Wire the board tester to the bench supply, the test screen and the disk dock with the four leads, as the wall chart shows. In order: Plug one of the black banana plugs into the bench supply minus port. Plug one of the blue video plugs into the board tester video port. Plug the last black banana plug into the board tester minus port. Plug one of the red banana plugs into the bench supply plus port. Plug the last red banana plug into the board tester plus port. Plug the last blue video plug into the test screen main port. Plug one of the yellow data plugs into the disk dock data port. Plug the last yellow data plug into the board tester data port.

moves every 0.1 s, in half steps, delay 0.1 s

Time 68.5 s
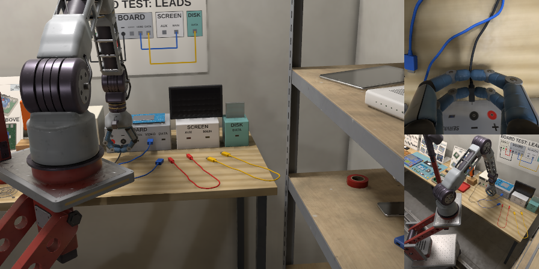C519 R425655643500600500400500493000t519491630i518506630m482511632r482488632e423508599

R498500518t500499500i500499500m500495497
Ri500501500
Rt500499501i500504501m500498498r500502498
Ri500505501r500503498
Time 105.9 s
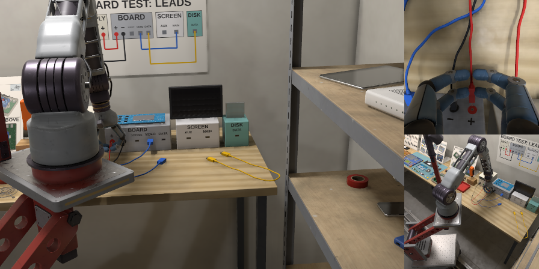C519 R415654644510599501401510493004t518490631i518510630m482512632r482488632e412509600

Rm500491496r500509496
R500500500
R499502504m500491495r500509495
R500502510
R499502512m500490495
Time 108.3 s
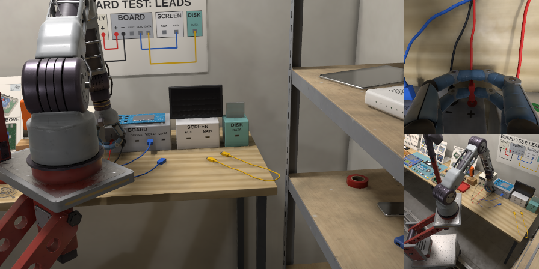C519 R414654649510599501401510493000t518495629i518505629m482511631r482489631e411511601

R500500510
R499502512
R499502514
R499500514
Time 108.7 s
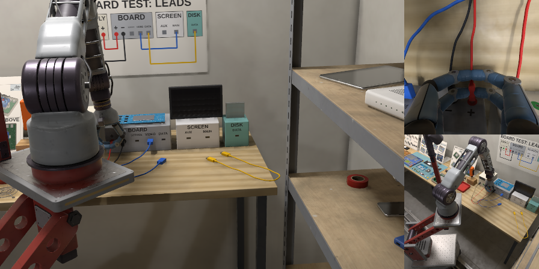C519 R414654650511599500401511493000t518495629i518505629m482511631r482489631e411511601

R501500515
R501502515
R500502510
hold
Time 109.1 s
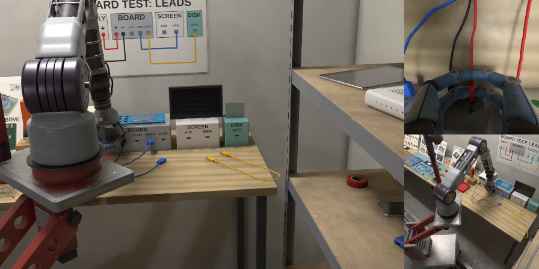C519 R414654651511599501401511493000t518495629i518505629m482512631r482489631e411512601

hold
R499502504
R500502500
R500502498500500500500
R501502496
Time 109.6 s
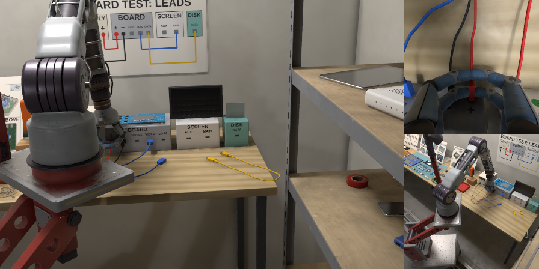C519 R414654651511599501401511493000t518495629i518505629m482511631r482489631e411512601

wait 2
R500502500
R500502502
Rt500507493i500486489m500480486r500519486
Rt500495500i500502498m500496495r500504495
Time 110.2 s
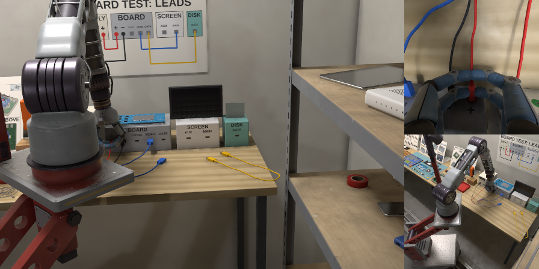C519 R414654651511599501401511493000t518495629i518505629m482511631r482489631e411512601

Rt500486502i500514501m500507499r500493499
Rt500487503i500516502m500509500r500491500
Rt500491502m500510501r500490501
Ri500506501m500505501r500495501
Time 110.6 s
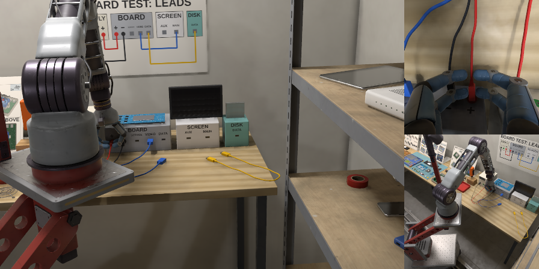C519 R414655652511599501401511493019t519482631i518517630m482518630r482483630e411512602

Rm500501500
hold
hold
R500498500
R500480498
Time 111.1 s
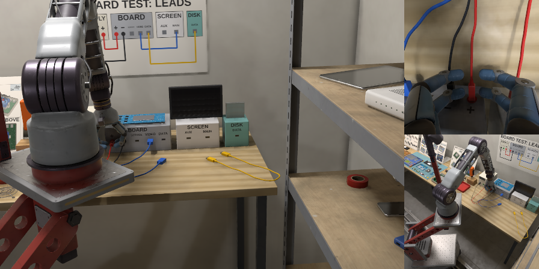C519 R414654652511599501401511493024t519480631i518520630m482520631r482480630e411512601

R506460493500502500500t500498499i500501500m500501500r500498501
R533452481501510502500t500496499i500504500m500504500r500496500
R563458468501518504500r500497500
R587472455501524506500
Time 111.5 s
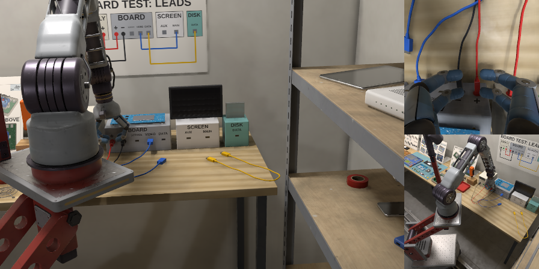C519 R421646648509600501400509499030t518477630i518523630m482523631r482477631e416504597

R594488452501526506500m500501500
R598502451501526506500
R598508451501526506500
R598514451501528506500
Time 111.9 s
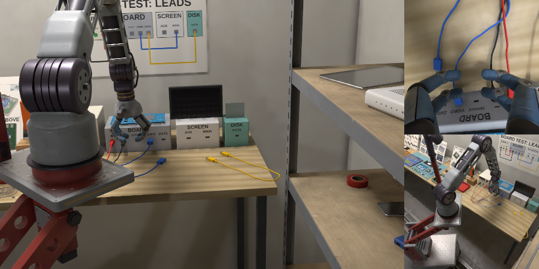C519 R440645638504600500402504518032t519476630i518524630m482524631r482476631e431500593

R593516454501526506500
R575516462501522506500
R554512472499516504500
R528508484
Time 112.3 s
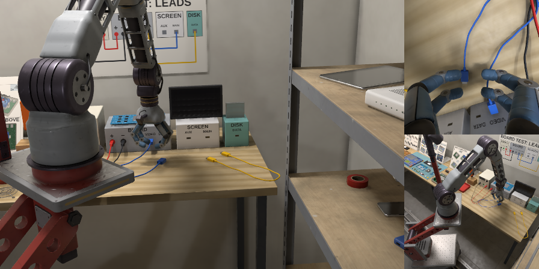C519 R456648631500600500406500533032t519476630i518524630m482524631r482476631e444501591

hold
hold
hold
R500514500
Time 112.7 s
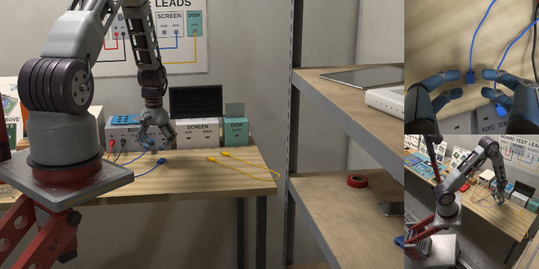C519 R457649630500600500406500534032t519476630i518524630m482524631r482476631e444501591

R502532500500502500500
R502556499
R502570499500502500500
R502564499
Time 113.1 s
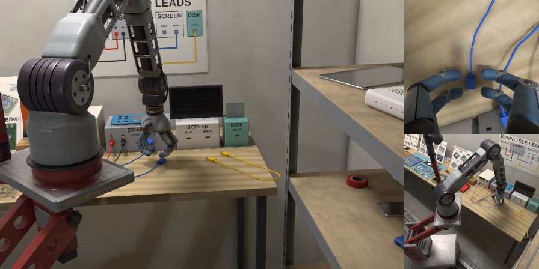C519 R458659630500600499406500535032t519476630i518524630m482524631r482476631e446509596

R502544500
R500520500
R500508500
hold
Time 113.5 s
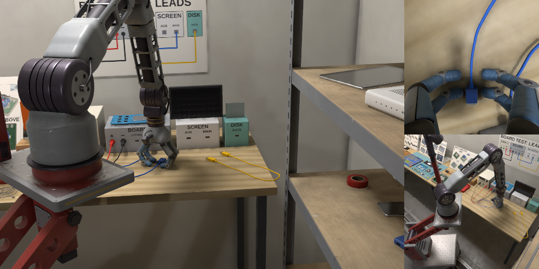C519 R458665630500600500406500535032t519476630i518524630m482524631r482476631e447514598

Rt500502500i500498500m500498500r500502500
Rt500506500i500495500m500495500r500505500
Rt500509500i500492500m500492500r500509500
Rt500510500i500490500m500490500r500511500
Rt500499500i500497499m500497499r500503499
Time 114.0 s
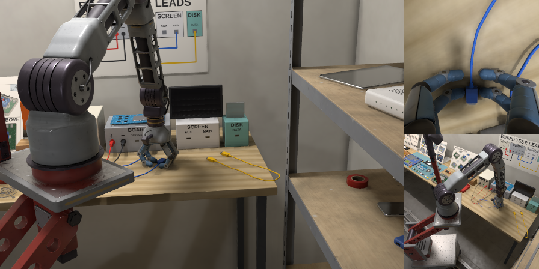C519 R458665630500600500406500535019t519484630i518518630m482519631r482482631e447514598

Rt500503497i500490495m500489494r500511494
Rt500510493i500482489m500479487r500520487
Rt500515491i500478485m500474483r500525483
Rt500512494i500484490m500474484r500526483
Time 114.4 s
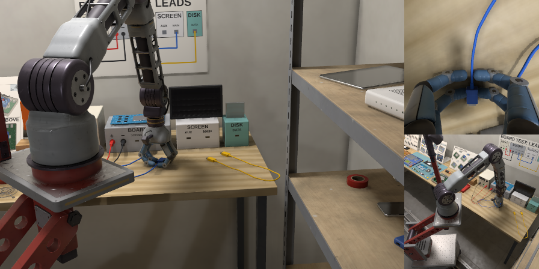C519 R458665630500600500406500535000t519490626i518506625m482516630r482484630e447514598

Ri500485491m500473483
Rt500511494r500528483
Ri500484490m500473483
Rt500510494i500485491m500474484r500527484
Rt500509495i500487493m500476486r500525486
Rt500507496i500489494m500478488r500523488
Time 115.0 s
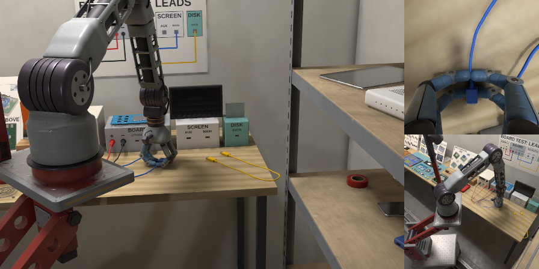C519 R458665630500600500406500535000t519492629i518506627m482516631r482484631e447514598

R500498500t500505497i500492496m500482491r500519491
R503490503t500503498i500494498m500484493r500517493
R511478507t500502499i500496499m500486494r500515494
R524458512500494500500t500501499i500498499m500488495r500513494
R539444518500484500500i500499500m500489496r500511495
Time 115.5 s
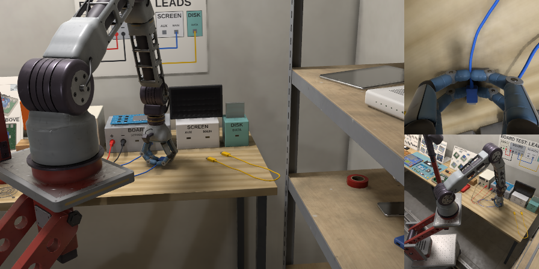C519 R459662631500600500406500535000t519491629i518506628m482516632r482484633e448510596

R563448527500476500500t500500499i500501501m500490497r500510496
R585466533500472500500t500499500m500491496r500509496
R596484537500470500500i500502500m500492496
R597494540500470500500t500498502i500505501m500494497r500506497
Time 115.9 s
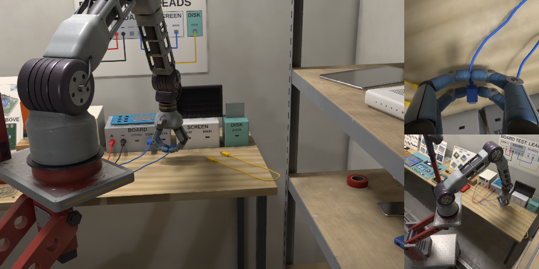C519 R473652636500600500402500518001t519491629i518507629m482516633r482484633e455509592

R599502542500470500500i500505502m500493497
R597504540500470498500m500492496r500507496
R588510537500478498500i500501500m500491495r500508495
R574514536500486500500i500499500m500490495r500509495
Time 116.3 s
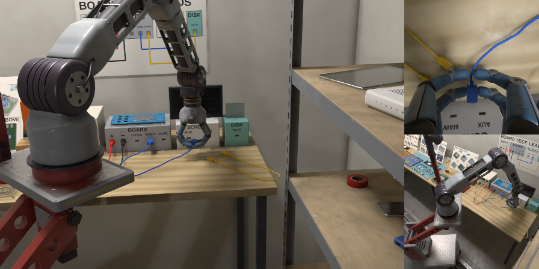C519 R493653645500600500400500497007t519489631i518512631m482516633r482484633e465518593

R547512534m500489495r500510495
R522506530i500499500m500488494r500511495
R504500517m500487494r500512494
Rm500487493r500513494
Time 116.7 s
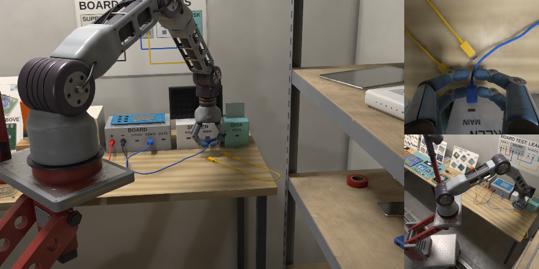C519 R501655652500600500400500493006t519489631i518511631m482516632r482484632e468525595

Rm500486493
Rm500485492r500514493
Rr500515493
Rm500484491r500516492
Rm500483491
Rm500483490r500517491
Rm500482490r500518491
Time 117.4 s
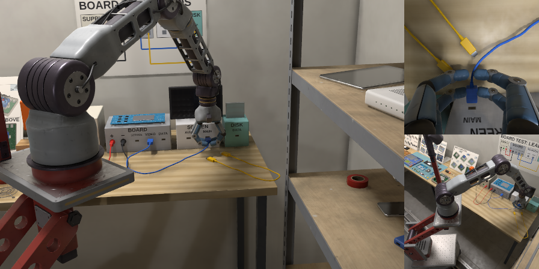C519 R501655652500600500400500493006t519489631i518511631m482515632r482484632e468525595

R501500502m500481490r500519490
R502500507500498500500m500481489r500520489
R502502511500496498500m500480489
R502502511m500479488r500521488
R500500510
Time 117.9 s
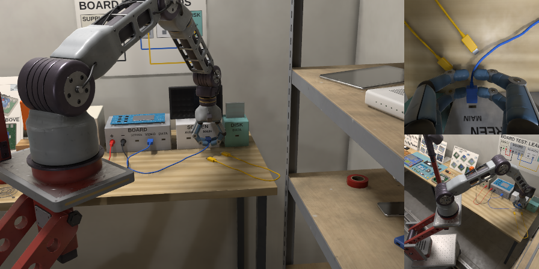C519 R502655654501600500400501491006t519489631i518511631m482515632r482484632e468526595

R500500508m500478487r500522487
R498500508r500523487
R500500508m500477486r500523486
Rt500501500i500498500m500485492r500515492
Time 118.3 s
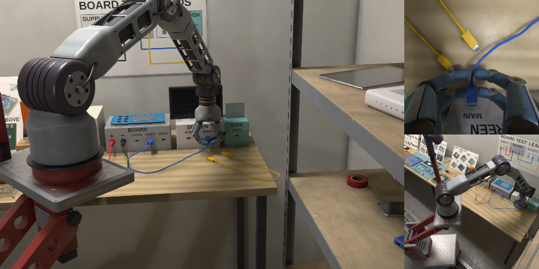C519 R502655655501600500400501491006t519489631i518511631m482516632r482485632e467527596

R501498506t500504500i500495500m500494497r500506497
Rt500504500i500495500m500496498r500504498
R499498506t500504500i500494500m500497498r500503498
Rt500504500i500494499m500497498r500503498
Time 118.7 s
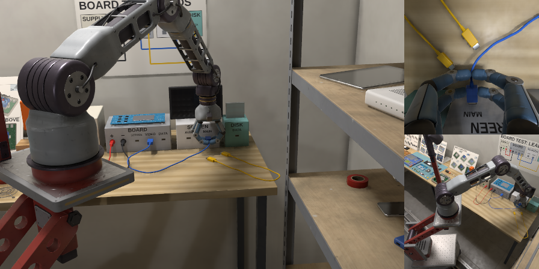C519 R502655656501600500400501491000t519492631i518507632m482517632r482484632e467527596

Ri500494499r500503498
Rt500500498i500497498m500498498r500503498
Rt500506494i500488492m500488493r500512493
Rt500513490i500479484m500479487r500522486
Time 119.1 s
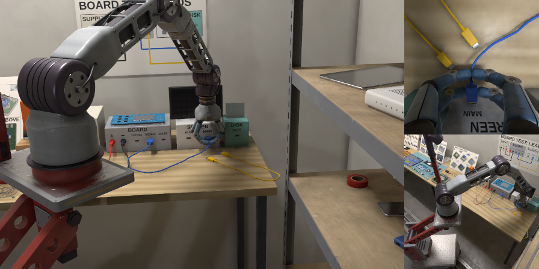C519 R502654656501600500400501491000t519492631i518506632m482516631r482483632e467527596

Rt500518486i500474478m500472481r500528480
R499498504502500500500
R501498506
R500498508
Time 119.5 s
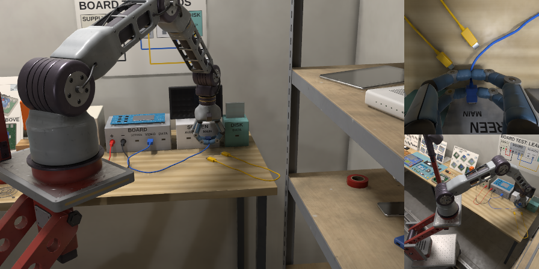C519 R502655656500600500400500492000t519493631i518506631m482515631r482484631e467527596

R500498510500502500500
R499498512
R499498514
R501498515
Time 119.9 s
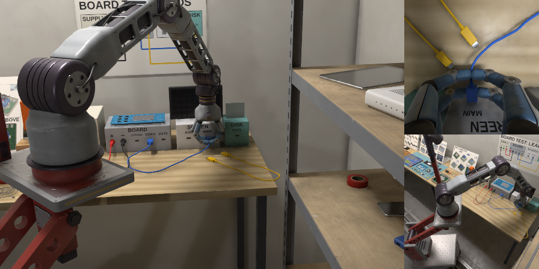C519 R501655657500600500400500492000t519493631i518506631m482515631r482484631e467528596

R501498515
R501498515
hold
hold
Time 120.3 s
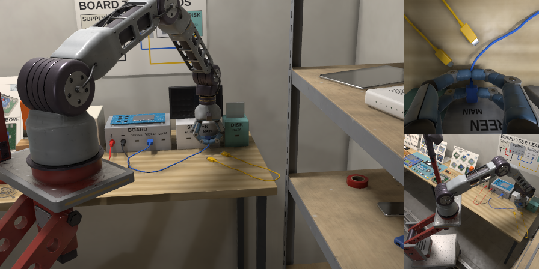C519 R501655658500600500400500492000t519493631i518506631m482516631r482484631e467529597

R501496504
R500496500
R501496496
R501496496
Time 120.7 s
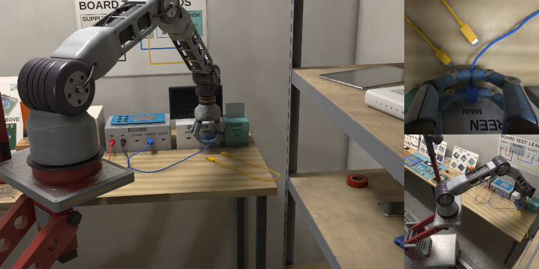C519 R501655657500600500400500492000t519493631i518506631m482515631r482484631e467528597

R501498496
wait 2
R500498500
R500498502t500517487i500475479m500474482r500527481
Rt500509492i500484487m500481488r500519488
Rt500494498i500504496m500497496r500503496
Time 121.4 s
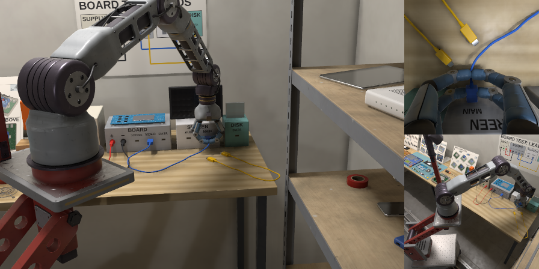C519 R501655657500600500400500492000t519493631i518506631m482515631r482484631e467528597

Rt500482500i500519499m500510499r500491499
Rt500480501i500522500m500512499r500489499
Ri500519501m500512500r500488500
R500502500t500495501i500508501m500505501r500495501
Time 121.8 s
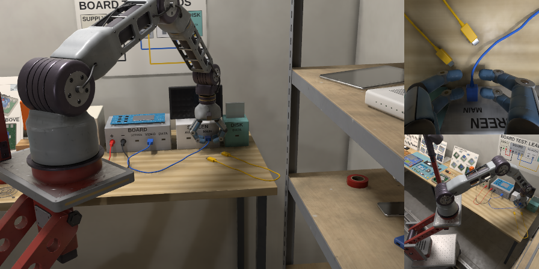C519 R501654658500600500400500492036t519473631i518525630m482526630r482475630e467528596

Rt499500500i500501501
Rt500501500
Ri500499500m500499500
R500496500
R500478498
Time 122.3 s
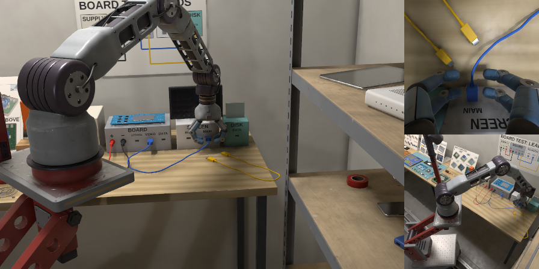C519 R501654658500600500400500492037t518473631i518527631m482527631r482473631e467528597

R503460495500498500500t500502500i500498500m500498500r500502500
R516460485500486500500t500505500i500496500m500495500r500505500
R530472478500472500500t500504498i500493497m500493497r500507497
R537490474500464500500t500499500i500499500m500499500r500501500
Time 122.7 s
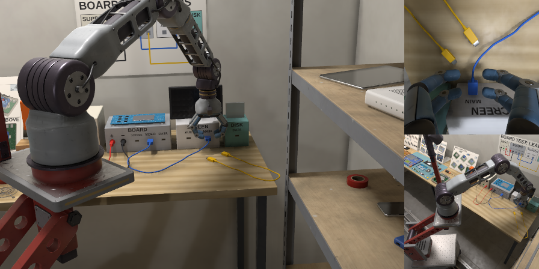C519 R503648656500600500401500486032t519476631i518524631m482524631r482476631e468522593

R539500474500462500500t500501500i500499500m500499500r500501500
R539506474500462500500t500504498i500492497m500492497r500508497
R541506473500460500500t500501500i500500501m500499501r500500501
R539508472500460500500t500501500i500498500m500498500r500502500
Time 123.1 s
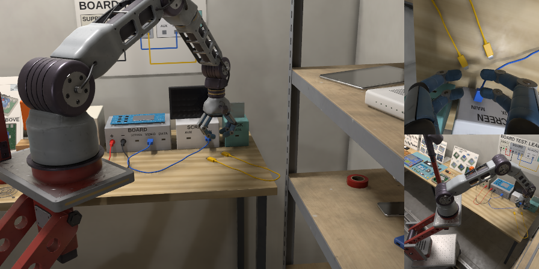C519 R512648650500600501408500460023t519479629i518518629m482519629r482481629e473523590

R539508474500462500500t500499501i500504502m500504502r500496502
R537508476500464500500
R532506479500470500500
R520504486500482500500
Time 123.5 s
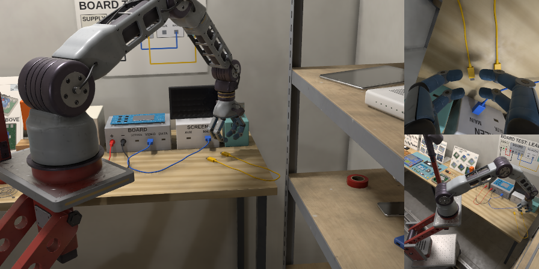C519 R520649645500600501423500437027t519478630i518521630m482521630r482479630e478524588

hold
hold
hold
R498512500498498500500
R498530500
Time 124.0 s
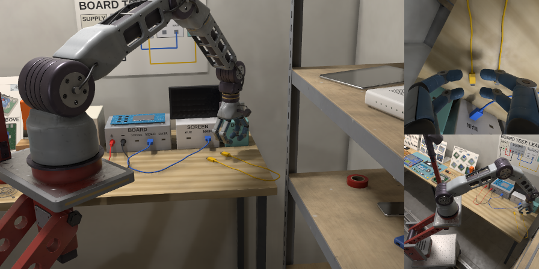C519 R521649644500600501426500433028t519478630i518522630m482522630r482478630e478525588

R498554500
R498566500500498498500
R498562500
R498542500
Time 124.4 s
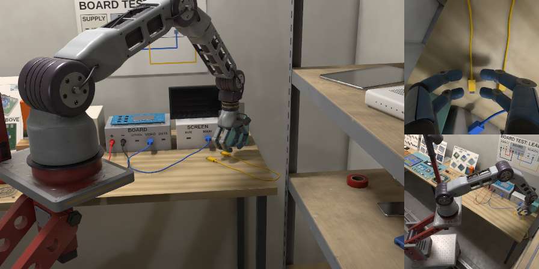C519 R521661644500600500427500431028t519478630i518522630m482522630r482478630e480533590

R500520500
hold
hold
Rt500503500i500498500m500499500r500502500
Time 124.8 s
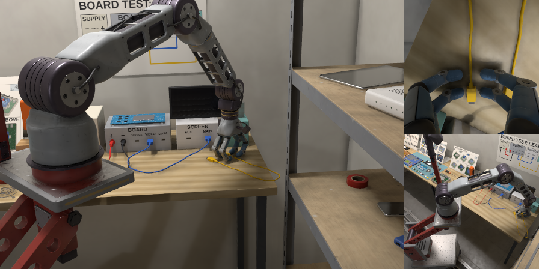C519 R521665644501600500427500431028t519478630i518522630m482522630r482478630e480535591

Rt500506500i500495500m500495500r500505500
Ri500492500m500492500r500508500
Ri500495500m500495500r500505500
Rt500502500i500495500m500495500r500505500
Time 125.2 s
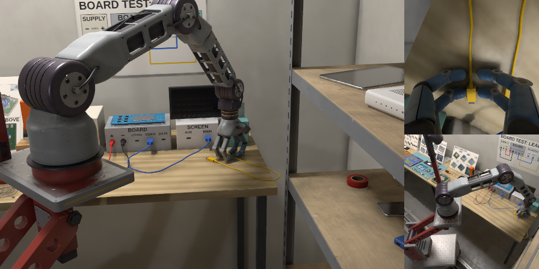C519 R521665644501600500427500431016t519484630i518515630m482516631r482484631e480535591

Ri500495500m500499500r500501500
Rt500503500i500496500m500501500
Rt500503500m500500499
Rt500499500m500498499r500502499
Rt500502498i500494496m500491496r500508496
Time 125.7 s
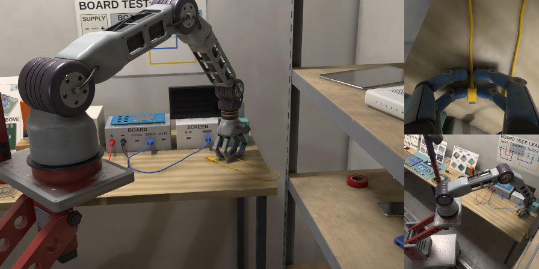C519 R521664644501600500427500431008t519487630i518511630m482516631r482485631e480535591

Rt500508495i500485491m500483491r500517491
Rt500514491i500479485m500476485r500524484
Rt500513492i500482488m500475484r500525483
Rt500510494i500487492m500480488r500521487
